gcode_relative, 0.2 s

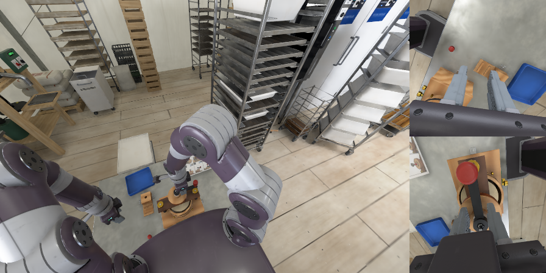R 301 -34 290, 0 0 -100, -100 1 0, 31. L 316 267 237, -1 0 -100, 95 32 -1, 35. Base. Camera 16 -29 937, 63 -27 -73, -39 -92 0

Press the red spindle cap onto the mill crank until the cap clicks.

T1 G91 G1 X0.7 Y-0.7 Z37.0 A-0.1 B-0.1 C1.4 S31.2
T2 G91 G1 X-21.8 Y-16.0 Z-46.4 A0.2 B-0.4 C-1.7 S35.2
